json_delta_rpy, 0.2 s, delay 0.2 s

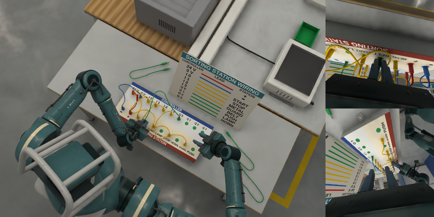R 404 -283 221, 14 63 -76, -98 21 0, 30. L 378 -11 72, 66 -5 -75, 8 100 1, 10. Base. Camera 110 -253 1511, 25 13 -96, 49 -87 1

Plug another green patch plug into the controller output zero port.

{"left": {"position": {"x": 0.1, "y": -0.1, "z": 2.2}, "grip": 0.00}}
